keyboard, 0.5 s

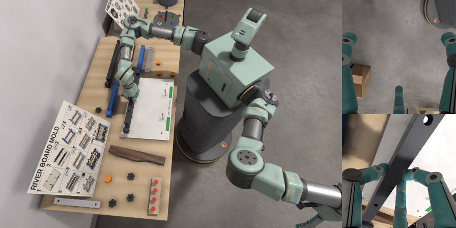R -238 906 536, -2 100 0, 99 2 -12, 14, tips 0 -28 146, 7 7 141, -2 6 145. L 459 689 -17, 0 100 0, -54 0 84, 142, tips 0 82 147, 71 -41 147, -71 -41 147. Base. Camera 1002, -1 90 43, 100 1 0

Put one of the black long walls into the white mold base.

R> a1 f13 s1 z5
